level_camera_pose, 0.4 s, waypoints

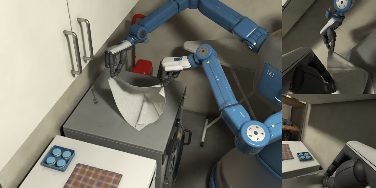R -149 970 1335, -15 85 -51, -86 -37 -36, 0, tips 18 56 177, 23 74 179, 9 64 89, -14 61 80, -31 59 73. L 114 953 1241, -33 94 -3, 92 31 -23, 0, tips 21 -54 178, 24 -73 178, 9 -64 89, -14 -61 79, -31 -59 72. Camera 2044, 0 64 77, 100 0 0
R463742584485585449414463464000t500500500i500500500m500500500r500500500l500500500 L529738560467594497592531477000t500500500i500500500m500500500r500500500l500500500

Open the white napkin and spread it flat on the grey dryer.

R464739587484583446415461465000t506530488i506470487m500499500l501499501 L530735564465594498591534476000t503468487i506531486l501500500
